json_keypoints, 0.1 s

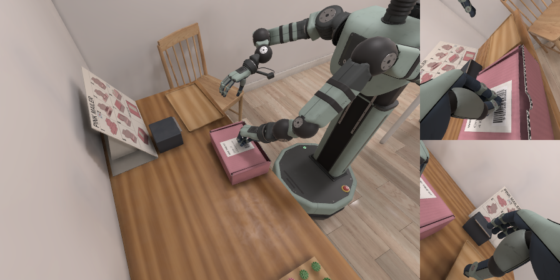R 541 -201 963, 42 5 -90, 90 9 43, 66, tips 12 0 104, 18 78 106, 3 78 105, -11 79 102. L 582 -9 880, 10 -18 -98, -47 86 -21, 0, tips 12 -39 103, 17 -44 106, 3 -41 105, -10 -42 102. Base. Camera 900 433 1528, -23 -60 -76, -90 42 -6
{"right": {"points": [490.1, -206.3, 1071.9, 502.3, -204.9, 945.1, 579.6, -196.9, 981.7], "thumb": [12.4, -0.2, 104.3], "index": [18.0, 78.2, 105.6], "middle": [3.5, 78.4, 105.4], "ring": [-10.5, 78.7, 102.3]}, "left": {"points": [570.2, 12.9, 997.7, 577.7, -0.5, 878.3, 587.0, -17.6, 882.4], "thumb": [12.2, -38.8, 103.2], "index": [17.5, -43.8, 106.0], "middle": [3.3, -40.6, 104.7], "ring": [-10.4, -42.2, 102.4]}, "base": [0.0, 0.0, 0.000]}

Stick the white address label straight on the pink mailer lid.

{"right": {"points": [490.5, -206.4, 1071.7, 502.7, -205.1, 944.8, 580.1, -197.0, 981.4], "index": [17.9, 78.4, 105.5], "middle": [3.5, 78.6, 105.4], "ring": [-10.5, 78.8, 102.3]}, "left": {"points": [570.5, 13.2, 993.4, 577.1, 0.3, 873.9, 586.6, -16.9, 877.9], "thumb": [13.3, -45.7, 100.6], "index": [17.3, -35.4, 102.7], "middle": [3.9, -39.1, 103.7], "ring": [-10.4, -42.9, 102.4]}, "base": [0.1, -0.1, 0.000]}
